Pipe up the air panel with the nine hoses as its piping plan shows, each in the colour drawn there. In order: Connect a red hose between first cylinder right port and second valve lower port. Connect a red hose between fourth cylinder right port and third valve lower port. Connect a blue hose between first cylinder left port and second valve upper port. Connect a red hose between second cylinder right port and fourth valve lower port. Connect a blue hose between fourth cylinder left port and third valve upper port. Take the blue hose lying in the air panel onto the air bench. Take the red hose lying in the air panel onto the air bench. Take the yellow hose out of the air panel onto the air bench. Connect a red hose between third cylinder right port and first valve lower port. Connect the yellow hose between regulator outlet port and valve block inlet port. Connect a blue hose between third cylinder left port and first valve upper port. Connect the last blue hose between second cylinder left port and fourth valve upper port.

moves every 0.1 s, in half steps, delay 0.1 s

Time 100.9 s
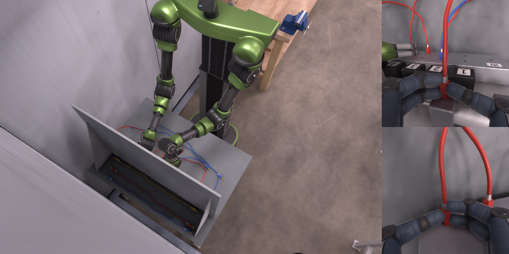C565 R416949398514596475584475452004t500490627i512510630m488512633e450869483 L455903373471596503575524439003t500509627i512489631m488488632e524868434

R504498503t500513491i500489493m500486489 L500498500t500488491i500512492m500514490
R503498501t500500499i500501498m500498495 L499498498t500501499i500501497m500501496
Rt500490502i500509500m500507497 Lt500511502i500492499m500493498
R502496504t500488503i500511501m500509498 L500496500t500512503i500491500m500491499
R501492506t500487503m500509499 L503492501t500513504i500491501m500491500
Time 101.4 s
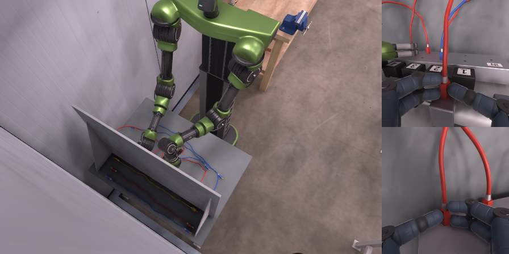C565 R416949398514596475584475452011t500486628i512514630m488514630e450869483 L455903373471596502575524439012t500514627i512485630m488486630e524868434

R502486508t500495501i500504500m500505500 L506486504t500505502i500495501m500496501
R500474513t500499500i500501500m500501500 L513474507t500501500i500499500m500499500
R500462518 L519464511501500502500
R503456519498504496500t500501500 L526464516505500506500
